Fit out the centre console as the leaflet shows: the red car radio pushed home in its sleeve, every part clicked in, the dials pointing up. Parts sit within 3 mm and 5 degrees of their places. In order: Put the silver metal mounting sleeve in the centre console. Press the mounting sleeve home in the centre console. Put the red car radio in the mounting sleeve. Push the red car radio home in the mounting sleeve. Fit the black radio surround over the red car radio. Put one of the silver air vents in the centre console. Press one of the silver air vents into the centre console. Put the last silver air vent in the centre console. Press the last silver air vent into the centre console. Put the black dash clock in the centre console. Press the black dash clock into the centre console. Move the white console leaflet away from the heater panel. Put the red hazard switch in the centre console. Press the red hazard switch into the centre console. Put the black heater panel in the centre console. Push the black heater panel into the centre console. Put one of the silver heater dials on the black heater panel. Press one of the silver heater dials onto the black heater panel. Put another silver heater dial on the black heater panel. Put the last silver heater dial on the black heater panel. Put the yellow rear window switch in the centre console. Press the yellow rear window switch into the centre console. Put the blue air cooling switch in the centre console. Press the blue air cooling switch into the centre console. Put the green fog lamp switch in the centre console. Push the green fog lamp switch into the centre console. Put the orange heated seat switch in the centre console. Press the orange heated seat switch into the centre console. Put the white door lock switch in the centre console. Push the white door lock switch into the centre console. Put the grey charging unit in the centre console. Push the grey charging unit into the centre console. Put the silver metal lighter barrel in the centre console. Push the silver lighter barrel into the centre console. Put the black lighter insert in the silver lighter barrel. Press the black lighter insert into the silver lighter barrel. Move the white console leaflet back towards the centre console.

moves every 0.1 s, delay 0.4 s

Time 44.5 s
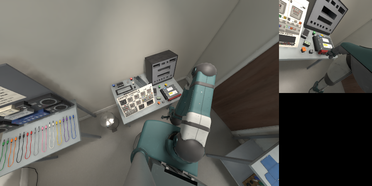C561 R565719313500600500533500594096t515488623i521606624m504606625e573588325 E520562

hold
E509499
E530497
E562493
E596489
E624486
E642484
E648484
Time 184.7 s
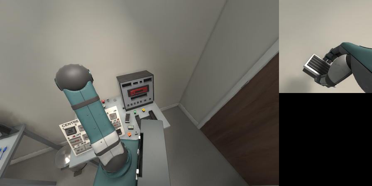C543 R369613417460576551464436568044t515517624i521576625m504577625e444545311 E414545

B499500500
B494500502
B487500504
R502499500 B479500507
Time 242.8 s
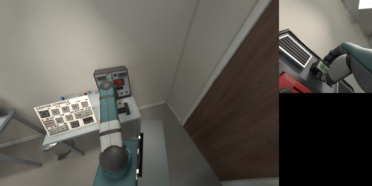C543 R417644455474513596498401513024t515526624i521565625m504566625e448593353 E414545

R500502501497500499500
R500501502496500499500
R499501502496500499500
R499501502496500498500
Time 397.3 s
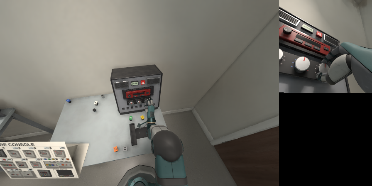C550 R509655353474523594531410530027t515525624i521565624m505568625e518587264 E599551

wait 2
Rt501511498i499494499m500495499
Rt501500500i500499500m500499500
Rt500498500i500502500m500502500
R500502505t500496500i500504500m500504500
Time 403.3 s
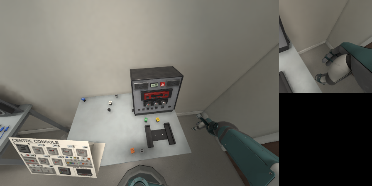C550 R585648301469595510583521552038t515521625i521573626m504574626e544541216 E599551

B431499519
B434499517
B439499516
B445499516
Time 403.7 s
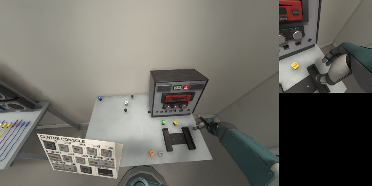C550 R585648301469595510583521552038t515521625i521573626m504574626e544541216 E599551

B452499513
B460499511
B469500508
B478500504
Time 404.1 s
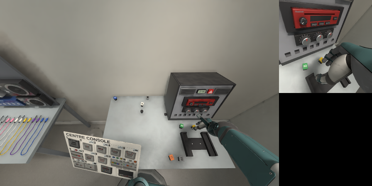C550 R586648301469595510583521552038t515521625i521573626m504574626e544541216 E599551

B488500503
hold
hold
hold
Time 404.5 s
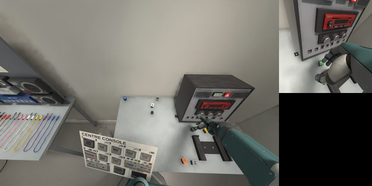C550 R586647301469595510583521552038t515521625i521573626m504574626e542541217 E599551

hold
hold
hold
E498500
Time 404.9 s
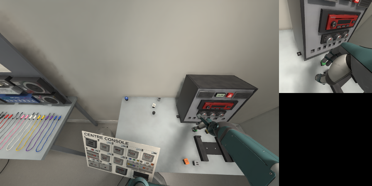C550 R585648301469595510583521552038t515521625i521573626m504574626e540541217 E599551

E484499
E456497
E422495
E390494
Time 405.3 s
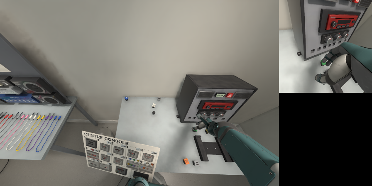C550 R585648301469595510583521552038t515521625i521573626m504574626e541541217 E599551

E369493
E361492
E368492
E389494
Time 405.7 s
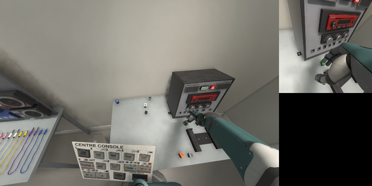C549 R570648317468595504571521567038t515521625i521573626m504574626e543541226 E587550

E421496
hold
hold
hold
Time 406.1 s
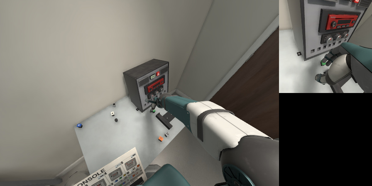C547 R511648343471595486524521595038t515521625i521573626m504574626e537541252 E554549

hold
hold
hold
hold
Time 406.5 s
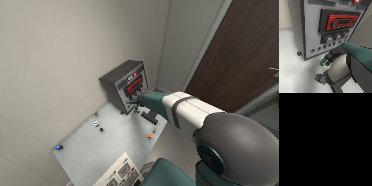C547 R488649343474595480504521598038t515521625i521573626m504574626e532542260 E542548

R503509518500503501500
R506519536501506502500
R511526544501508502500
R517525541502508502500
R523523538503508502500
R526523538504507502500
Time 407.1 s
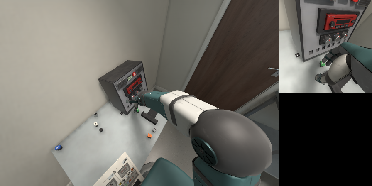C547 R488651349473594481506521598038t515521625i521573626m504574626e532543262 E542548

R528523538504506501500
R529522535504504500500
R527521530504503499500
R523520525504501499500
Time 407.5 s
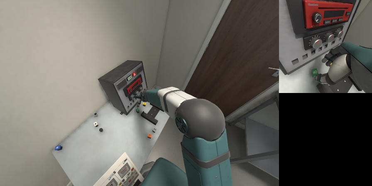C547 R495661366469594487517519597038t515521625i521573626m504574626e531552276 E542548

R517518519502500498500
R513516513
R509513508
R506510504
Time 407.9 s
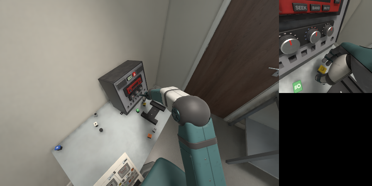C547 R505671379469595493522514596038t515521625i521573626m504574626e533561286 E542548

R504507502500500500500
R502504501
R501502500
hold
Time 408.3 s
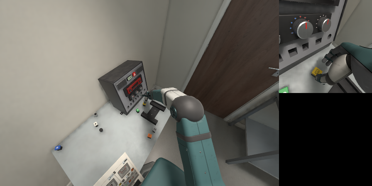C547 R510677384471595494522513597038t515521625i521573626m504574626e535568291 E542548

hold
hold
R499505500
R497510500
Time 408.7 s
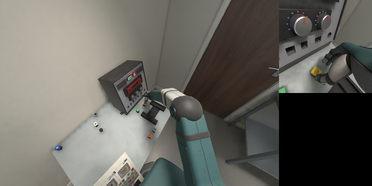C547 R510679385471595494522513597038t515521625i521573626m504574626e535569293 E542548

R496512500
R497511500
R497512500
R497511500
R498509499
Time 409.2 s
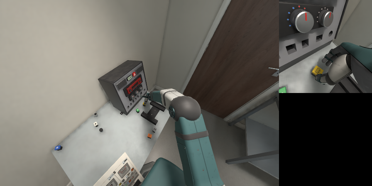C547 R510681385471595494522513597038t515521625i521573626m504574626e535571293 E542548

R499506499
R499504500
R499503500
R499502500
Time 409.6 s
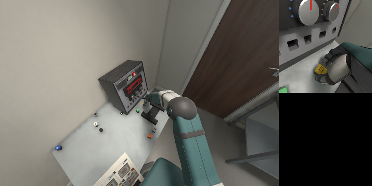C547 R508686385470595494522513597038t515521625i521573626m504574626e534574295 E542548

R499501500500500500500
R500501500
R500501499
hold
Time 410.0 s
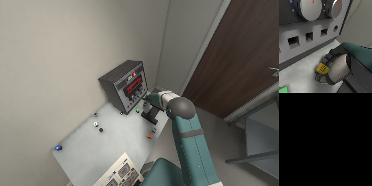C547 R508688385470595494522513597038t515521625i521573626m504574626e533575296 E542548

hold
hold
Rt500513500i500487500m500487500
hold
Rt500506500i500493500m500494500
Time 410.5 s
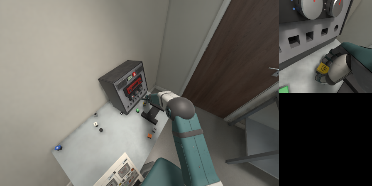C547 R508688385470595494522513597038t515521625i521573626m504574626e533575296 E542548

Rt500507498i500496498m500499498
Rt501515495i499491497m501497498
Rt502522492i499487495m501493497
R500497500t502520493
R500492500i500485495m500492497
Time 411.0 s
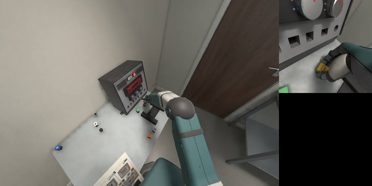C547 R508688385470595494522513597021t515528625i521564626m504564626e533575296 E542548

R500485500
R500479500
R500476499
R500473499
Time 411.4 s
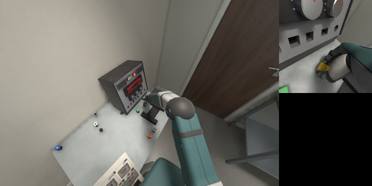C547 R508688385470595494522513597019t515531624i521565625m504565625e533575296 E542548

R500478499
R500489499
hold
R499500500
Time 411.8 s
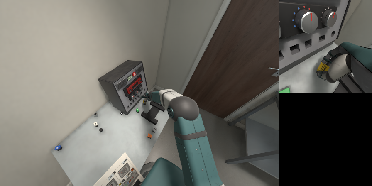C547 R508680385470595494522513597019t515531624i522564625m504565625e534570293 E542548

hold
R502496498504503503500
R506490493512508508500
R505486486517512513500
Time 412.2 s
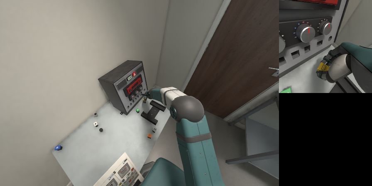C547 R508674384470595494522513597019t515531624i522564625m504565625e534567291 E542548

R500487479518512516500
R490492473517510518500
R480496469515508520500
R474498468513507522500
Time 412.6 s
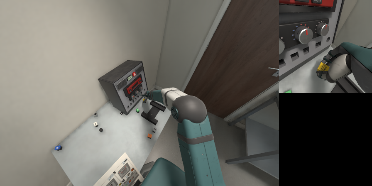C547 R508673384465594503527507596019t515531624i522564625m504565625e535564288 E542548

R471499471512505524500
R473499475512504525500t503520493
R478498480512503525500
R484497485513503525500
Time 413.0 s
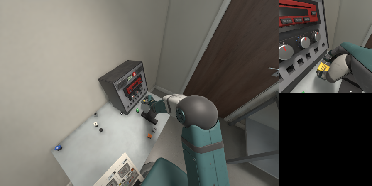C547 R504668374446578531542493591019t515531624i522564625m504565625e534558283 E542548

R490498490513502524500
R491503490512501523500
R488509489511499522500
R486515488509498520500
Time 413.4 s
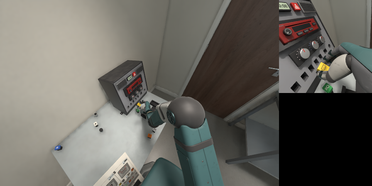C547 R494666364426549547551493586019t516531624i522564625m504565625e528562285 E542548

R486518488506497515500
R486517491503497510500
R487512497502497505500
R489508502501498503500
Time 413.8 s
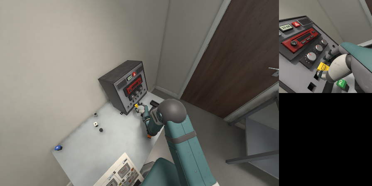C547 R489665360417514554554496584019t516531624i522564625m504565625e523575293 E542548

R491505504
R494503504500499500500
R496500503
R498500501
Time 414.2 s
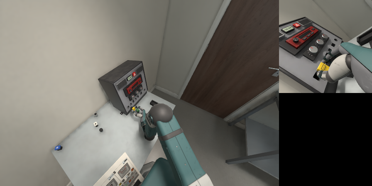C547 R483671356414497550551499586019t516531624i522564625m504565625e517588297 E542548

R499500500
hold
hold
R499499501498500498500
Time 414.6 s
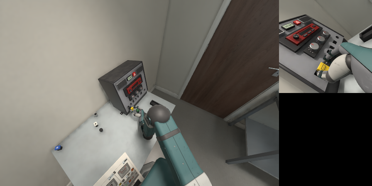C547 R480672358413496549549499587019t516531624i522564625m504565625e516590297 E542548

R498499502497500497500
R497498501497500496500
R497499501497500495500
R497498502497500495500
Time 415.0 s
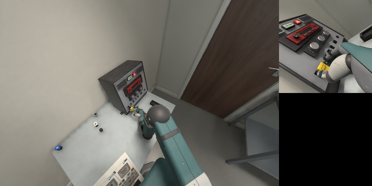C547 R480672358413496549549499587019t516531624i522564625m504565625e516590297 E542548

R497498502497500496500
R497498502497500497500
R497499502498500497500
R497500501
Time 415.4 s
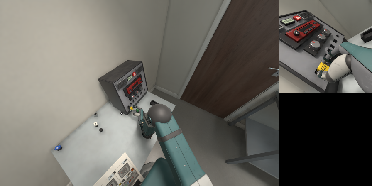C547 R479672359413504549549500587019t516531624i522564625m504565625e516586296 E542548

R497500502499500499500
R498500502
R498500502500500500500
R499501502
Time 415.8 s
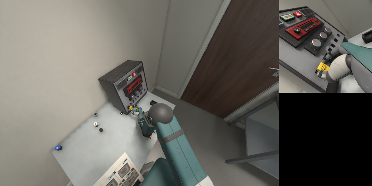C547 R478672360413510548548501588019t516531624i522564625m504565625e516583294 E542548

R500501502
R501500502
R502500502
R501499502
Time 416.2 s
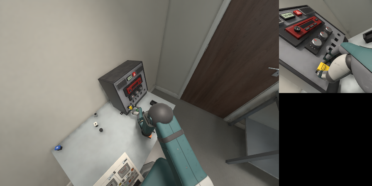C547 R477672360413510548548501588019t516531624i522564625m504565625e516582294 E542548

R500498502500500501500
R499498502501500502500
hold
R500500501502500502500
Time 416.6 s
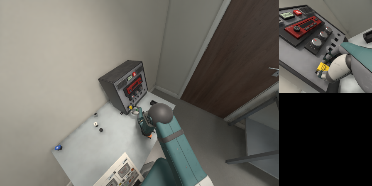C547 R477672361413510548548501588019t516530624i522564625m504564625e516583295 E542548

R500501501502500503500
R499502502502500504500
R499501502503500504500
R498502502503500504500
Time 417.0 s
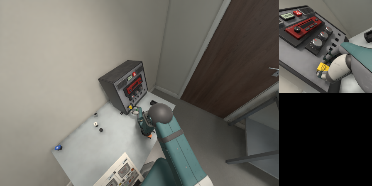C547 R476672361413508548548501588019t516530624i522564625m504564625e516583295 E542548

R497503503502500504500
R496503503502500504500
R496502503502499503500
R496503503502499503500
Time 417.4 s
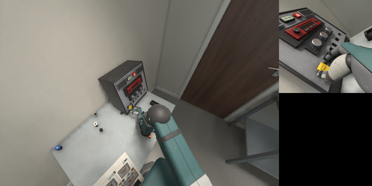C547 R476672362412502548548501588019t516530624i522563625m504564625e515587296 E542548

R497503502502499503500
hold
R498502502500500501500i498486495m500495499
hold
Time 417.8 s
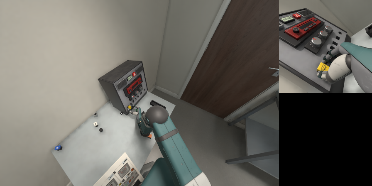C547 R474673362412497547547501588019t516530624i522564625m504564625e514591297 E542548

hold
Rt501511497i500493498m500498499
R497502501t501500500i501500500m500499500
Rt500498500i501502500m500502500
